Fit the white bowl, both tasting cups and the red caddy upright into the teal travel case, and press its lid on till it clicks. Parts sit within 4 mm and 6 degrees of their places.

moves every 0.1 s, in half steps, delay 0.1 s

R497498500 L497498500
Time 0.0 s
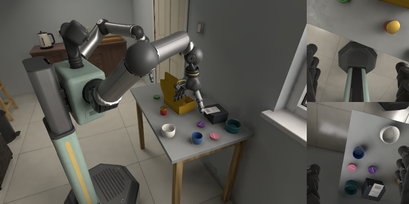C531 R541619442500600500440500580126t500425645i523574647m500574647r477574647e489544388 L485629546500600500560500420126t500576645i523426647m500426647r477426647e419553579

R497496500 L497496500
R497490500e502492504 L497490500e503494500
R497480500e503482502 L497482500e503484500
R496472499e503474502 L496474499e503476500
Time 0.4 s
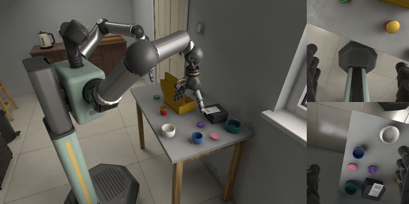C531 R541618442500600500440500580126t500425645i523574647m500574647r477574647e489543388 L485628547500600500560500420126t500576645i523426647m500426647r477426647e419552579

R496466499e503468502 L496468499e503470500
R497460500e502462504 L497462500e503464500
R497454500e501456506 L497454500e502458497
R497446500e500452507 L497446500e501454496
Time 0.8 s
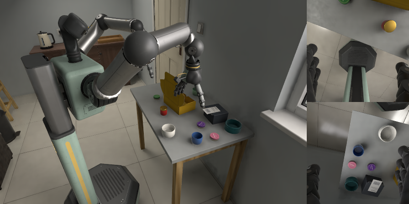C531 R541610442500600500440500580126t500425645i523574647m500574647r477574647e489536388 L485620546500600500560500420126t500576645i523426647m500426647r477426647e419545579

R497448500e501454506 L497450500e501456496
R497456500e502458504 L497456500e501460498
R496460499e502460504 L497460500e503462500
R497458500e502458504 L497458500e503460500
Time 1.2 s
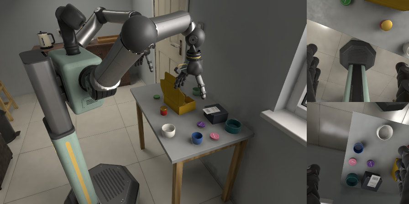C531 R541600442500600500440500580126t500425645i523574647m500574647r477574647e488526388 L485610547500600500560500420126t500576645i523426647m500426647r477426647e418535578

R496456502e502458504 L496458499e503460500
R496458502e503460502 L496460499e503462500
R496458499e502460504 L497458500e503460500
R496460499e503460502 L497460500e503460500
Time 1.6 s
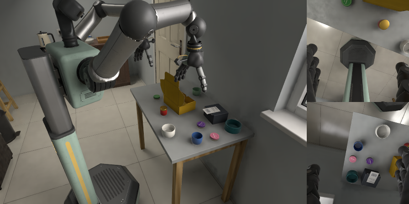C531 R541590442500600500440500580126t500425645i523574647m500574647r477574647e488517388 L485601546500600500560500420126t500576645i523426647m500426647r477426647e418526579

R497456500e502458504 L497458500e503458500
R497454500e502458504 L497456500e501460498
R497456500e502458504 L497456500e501460498
R497458500e503458502 L496458499e503460500
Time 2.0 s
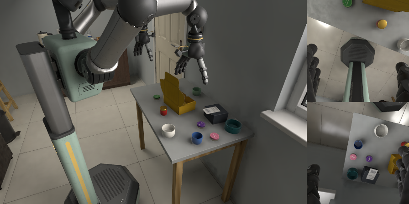C531 R541581442500600500440500580126t500425645i523574647m500574647r477574647e488508388 L485591547500600500560500420126t500576645i523426647m500426647r477426647e418517578

R496458499e503458502 L496458499e503460500
R496456499e502458504 L497456500e503460500
R497458500e502458504 L497458500e503460500
R496458502e504458505 L496458499e503460500
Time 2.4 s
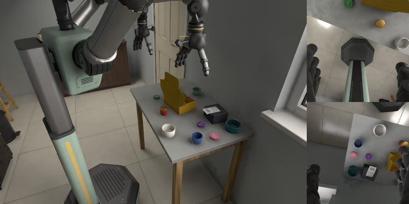C531 R541572442500600500440500580126t500425645i523574647m500574647r477574647e488499388 L485582546500600500560500420126t500576645i523426647m500426647r477426647e418508579

R496456502e504458505 L494456501e503458500
R496454499e502458504 L496456502e503460500
R496456499e502458504 L497458500e503460500
R496456499e502458504 L497458500e504460498
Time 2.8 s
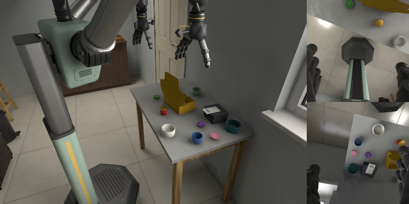C531 R541563442500600500440500580126t500425645i523574647m500574647r477574647e488490388 L485573547500600500560500420126t500576645i523426647m500426647r477426647e418499579

R497456500e504458505 L496458499e502460497
R497456500e504458505 L496458499e501460498
R494458501e504460505 L497460500e503462500
R494460501e503460502 L496460502e503462500
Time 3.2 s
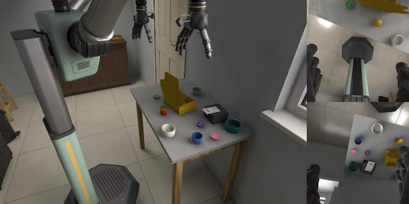C531 R541554442500600500440500580126t500425645i523574647m500574647r477574647e488481388 L485564546500600500560500420126t500576645i523426647m500426647r477426647e418489579

R497460500e505460503 L496460499e503462500
R497462500e505462503 L496464499e504462501
R497468500e507464500 L497470500e506466502
R496478499e506474502 L497478500e504476501
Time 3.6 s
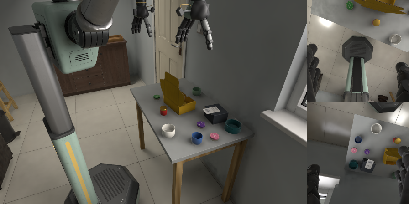C531 R541546442500600500440500580126t500425645i523574647m500574647r477574647e489472388 L485556546500600500560500420126t500576645i523426647m500426647r477426647e418481579

R496486499e503486502 L497486500e503488500
L494492501
hold
hold
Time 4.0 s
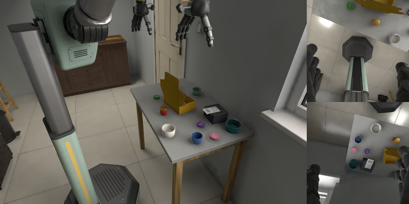C531 R541544442500600500440500580126t500425645i523574647m500574647r477574647e489468387 L485554546500600500560500420126t500576645i523426647m500426647r477426647e419477579

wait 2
B501500496
B503501488
R497498500 B505501480
B507501473
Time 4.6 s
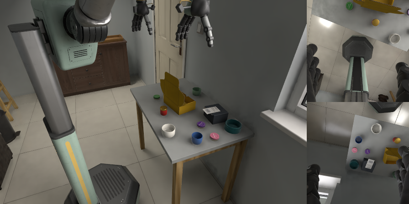C531 R540543440500600500441500581126t500425645i523574647m500574647r477574647e488468386 L486553545500600500559500419126t500576645i523426647m500426647r477426647e421477579

B509502466
B510502459
B512502452
B513502447
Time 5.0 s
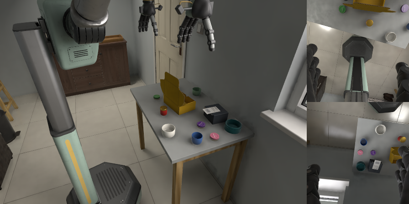C531 R540544428500600500450500586126t500425645i523574647m500574647r477574647e482468380 L497554538500600500550500414126t500576645i523426647m500426647r477426647e434477578

B515503440
B516503436
B517503431
B518503427
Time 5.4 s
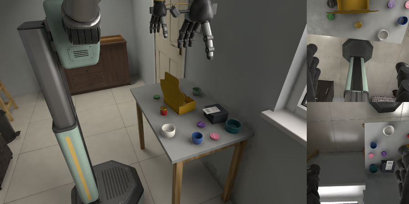C531 R535543407500600500466500594126t500425645i523574647m500574647r477574647e469469370 L512553523500600500534500406126t500576645i523426647m500426647r477426647e458477574

B519503424
B520503421
B520503420
B521503417
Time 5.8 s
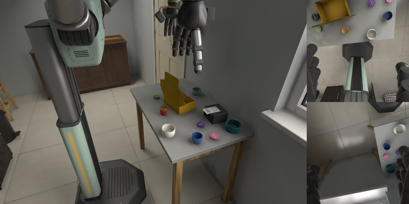C531 R523544382500600500488500599126t500425645i523574647m500574647r477574647e451469360 L527554500500600500512500401126t500576645i523426647m500426647r477426647e486477562

B521503418
B521504418
B520504419
B520503421
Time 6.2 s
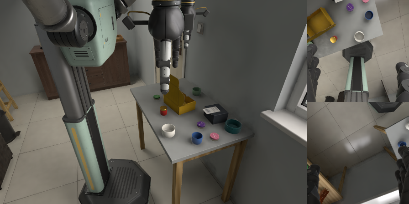C531 R504544357500600500514500599126t500425645i523574647m500574647r477574647e429469356 L538553471500600500486500401126t500576645i523426647m500426647r477426647e514477541

B520503422
B518503426
B517503429
B517503433
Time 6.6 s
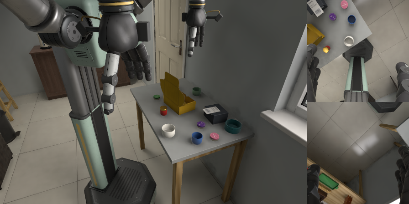C531 R481544340500600500537500593126t500425645i523574647m500574647r477574647e407469356 L541553443500600500464500407126t500576645i523426647m500426647r477426647e534477517

B516503440
B514502444
B512502450
B511502456
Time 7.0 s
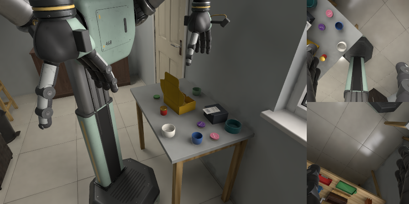C531 R460543331500600500554500584126t500425645i523574647m500574647r477574647e391469360 L539553420500600500446500416126t500576645i523426647m500426647r477426647e546477494

B509502464
B507501470
B506501478
B504501485
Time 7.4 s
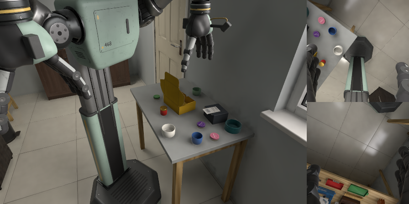C531 R446544327500600500563500578126t500425645i523574647m500574647r477574647e381469364 L535553406500600500437500422126t500576645i523426647m500426647r477426647e550477479

B502501493
hold
hold
hold
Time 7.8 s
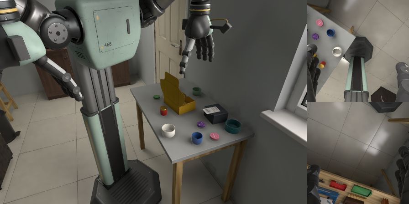C531 R443543326500600500565500576126t500425645i523574647m500574647r477574647e379468365 L534553403500600500435500424126t500576645i523426647m500426647r477426647e551477475

hold
L499500502
hold
hold
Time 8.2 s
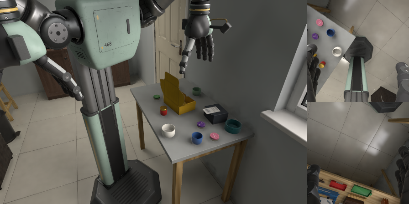C531 R443543326500600500565500576126t500425645i523574647m500574647r477574647e379468365 L534553403500600500435500424126t500576645i523426647m500426647r477426647e551477475

hold
L495524521500484500500t500499500i500501500m500501500r500501500e506500512
L491552538500468500500t500496500i500504500m500504500r500504500e514500525
L489570551498464499500t500492500i500508500m500508500r500508500e514500532
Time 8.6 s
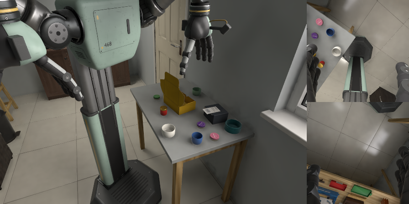C531 R443543326500600500565500576126t500425645i523574647m500574647r477574647e379468365 L533556404500600500439500421126t500576645i523426647m500426647r477426647e552477476

L489580558498464499500t500490500i500510500m500510500r500510500e520510531
L488580560499464502500t500489500i500510500m500510500r500510500e532528525
L486582561499462502500t500491500i500504500m500504500r500504500
L488584560500462500500i500504500m500504500r500504500
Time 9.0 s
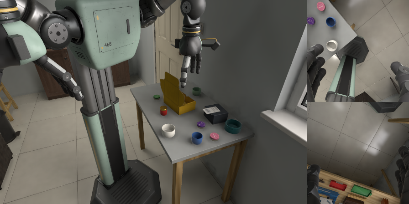C531 R443543326500600500565500576126t500425645i523574647m500574647r477574647e379468365 L531573416500600500462500407110t500565645i523437647m500437647r477437647e557479483

L489586558500464500500t500500501i500501500m500501500r500501500
L488586560500464500500t500491502i500508501m500508501r500508501
L486584561500462500500t500502499i500502500m500502500r500502500
L486584561500462500500t500499499e524554507
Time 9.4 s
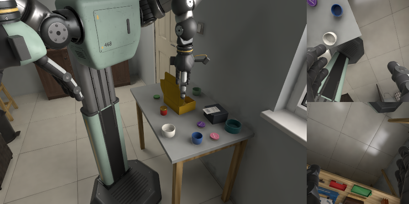C531 R443544326500600500565500576126t500425645i523574647m500574647r477574647e379468365 L529592428500600500490500401102t500560646i523441647m500441647r477441647e565491486

L488584560500464500500t500494500i500503500m500503500r500503500e524562507
L488584560500464500500t500480501i500510501m500510501r500510501e526572511
L489584558500464500500t500501500i500499500m500499500r500499500e524572512
L489584558498464499500t500506498i500496499m500496499r500496499e518568510
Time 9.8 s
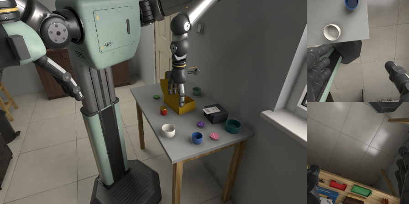C531 R443543326500600500565500576126t500425645i523574647m500574647r477574647e379469365 L526611441500600500518500402090t500553646i523446647m500446647r477446647e570505488

L488586560498464499500t500510498e515570513
L488586560500464500500e513572516
Re504498498 L487582557499464502500e512576525
L487582557500464500500e510594541
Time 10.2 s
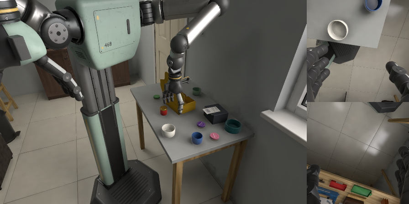C531 R443543326500600500565500576126t500425645i523574647m500574647r477574647e379469365 L523630453500600500545500411098t500558645i523443647m500443647r477443647e574520490

L486586558500462500500e505602552
L489586554498464499500e498598562
L490588549498464499500e491590562
L492586543498464499500e487570550
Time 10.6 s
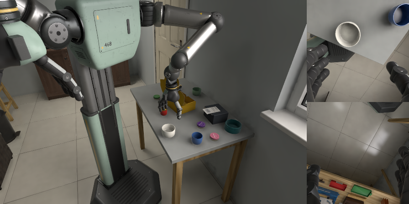C531 R443543326500600500565500576126t500425645i523574647m500574647r477574647e379469365 L521649465500600500568500427099t500559645i523442646m500442646r477442646e575542501

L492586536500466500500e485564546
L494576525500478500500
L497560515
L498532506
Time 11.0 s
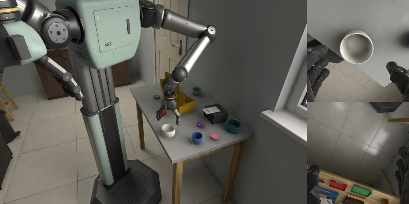C531 R443543326500600500565500576126t500425645i523574647m500574647r477574647e379469365 L519667472500600500583500444099t500559645i523442646m500442646r477442646e571556510

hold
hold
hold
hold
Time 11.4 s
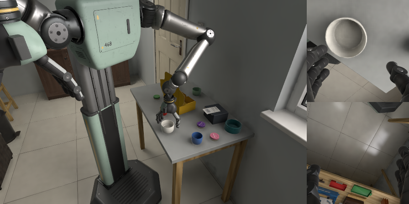C531 R444543326500600500565500576126t500425645i523574647m500574647r477574647e379468365 L519672473501600500583499444099t500559645i523442646m500442646r477442646e570559511

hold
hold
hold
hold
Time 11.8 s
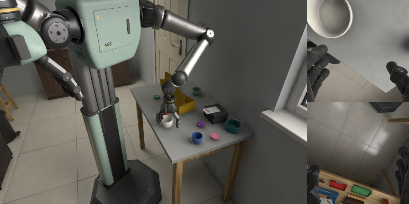C531 R443543326500600500565500576126t500425645i523574647m500574647r477574647e379468365 L519672473501600500583499444099t500559645i523442646m500442646r477442646e570558511

L498470506
L499446516
L499456546e504478561
L499478578e491490604
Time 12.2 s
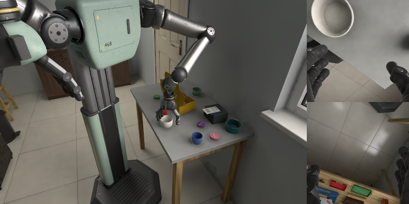C531 R444543326500600500565500576126t500425645i523574647m500574647r477574647e379468365 L519666474501600500583499444099t500559645i523442646m500442646r477442646e572555513

L496502593e476500625
L497522588e468502619
L499538558
L500544527
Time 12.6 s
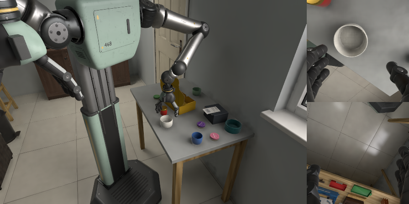C531 R443543327500600500565500576126t500425645i523574647m500574647r477574647e379469365 L519665492500600500583500444099t500559645i523442646m500442646r477442646e567555537

L501528508
L500508500
hold
hold
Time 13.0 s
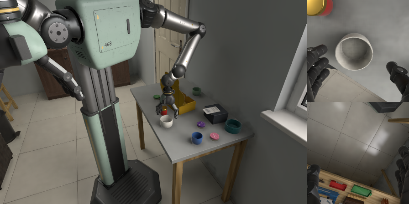C531 R444544326500600500565500576126t500425645i523574647m500574647r477574647e380468365 L519671495501600500583500444099t500559645i523442646m500442646r477442646e565556541

hold
hold
L492518504
L487536508
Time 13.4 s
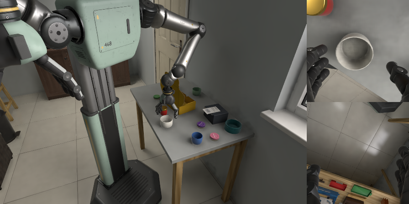C531 R443543327500600500565500576126t500425645i523574647m500574647r477574647e379468365 L519671495501600500583499444099t500559645i523442646m500442646r477442646e565556541

L489540509
L494538505t500496500i500502500m500502500r500502500
L495530504t500493500i500505500m500505500r500505500
L498522503i500506500m500506500r500506500
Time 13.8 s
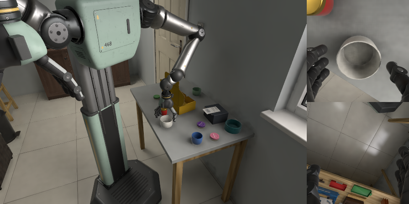C531 R444543326500600500565500576126t500425645i523574647m500574647r477574647e380468365 L517680496501600500583500444098t500558645i523443646m500443646r477443646e564561539

L499510502t500497500i500506500m500506500r500506500
Li500506500m500506500r500506500
Li500506500m500506500r500506500
Lt500498500i500506500m500506500r500506500
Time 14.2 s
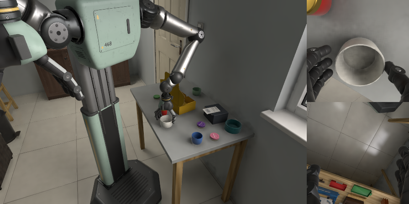C531 R444543326500600500565500576126t500425645i523574647m500574647r477574647e380468365 L517683497501600500583499444086t500553645i523449646m500449646r477449646e563563538

L499500502t500497500i500506500m500506500r500506500
Lt500496500i500505500m500505500r500505500
Lt500498500i500505500m500501500r500505500
Lt500501500i500505500r500505500
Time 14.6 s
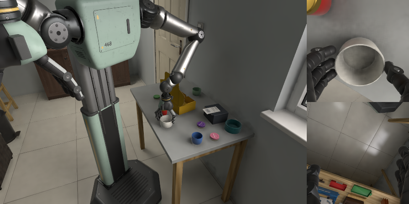C531 R444543326500600500565500576126t500425645i523574647m500574647r477574647e380468365 L517683496501600500583499444079t500552645i523457646m500455646r477457646e563563538

Li500505500r500505500
Li500505500r500505500
Li500505500r500505500
Lt500499500i500505500r500500501
Lt500493500i500501500m500502500r500501500
Lt500484500i500504500m500506500r500505500
Lt500477499i500508499m500510500r500510499
Lt500476498i500511498m500511499r500511498
